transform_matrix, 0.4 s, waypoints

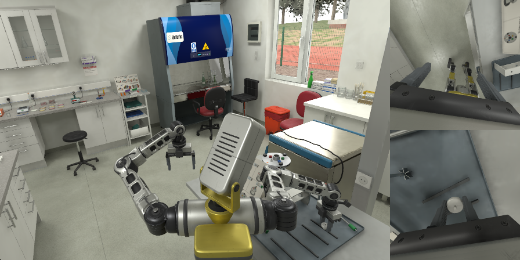R 308 -531 56, 1 0 -100, -96 -27 -1, 34. L 407 166 373, 0 0 -100, 0 -100 0, 110. Base. Camera -626 30 1004, 92 5 -39, 2 -100 -7
right matrix: 0.266 -0.964 0.010 0.308 -0.964 -0.266 0.003 -0.531 -0.001 -0.010 -1.000 0.056; gripper: 0.034
left matrix: 1.000 0.002 0.000 0.407 0.002 -1.000 0.000 0.166 0.000 0.000 -1.000 0.373; gripper: 0.110
base: 0.000 0.000 0.000

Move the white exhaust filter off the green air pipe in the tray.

right matrix: 0.253 -0.967 -0.002 0.313 -0.967 -0.253 0.000 -0.518 -0.001 0.002 -1.000 0.032; gripper: 0.001
left matrix: 1.000 0.002 0.000 0.407 0.002 -1.000 -0.001 0.165 0.000 0.001 -1.000 0.373
